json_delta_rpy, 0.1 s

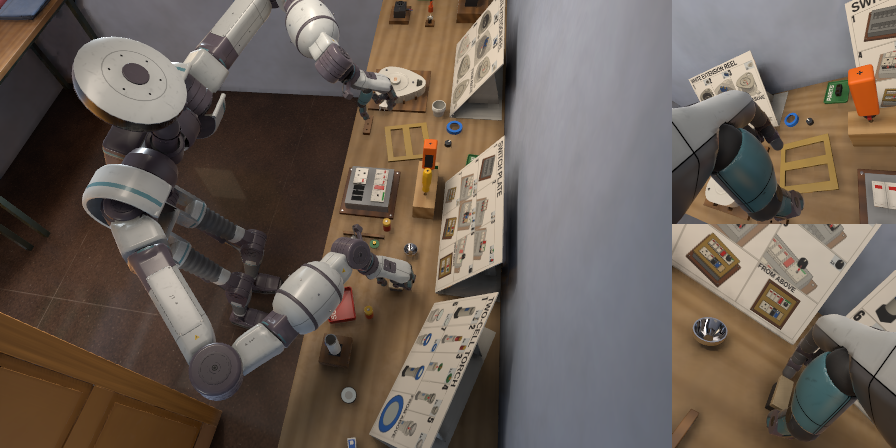R 757 -154 38, 1 0 -100, 100 2 0, 30, tips 21 22 153, 22 92 155, 9 54 93. L 636 348 255, 0 0 -100, -85 -53 0, 41, tips 21 -16 153, 21 -101 154, 9 -54 92. Base. Camera 845 -699 1335, -21 48 -85, 97 20 -13

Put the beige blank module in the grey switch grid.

{"right": {"grip": 0.16, "thumb": {"thumb_x": 0.1, "thumb_y": 2.5, "thumb_z": 0.0}, "index": {"index_x": -1.0, "index_y": 2.1, "index_z": 0.0}}}
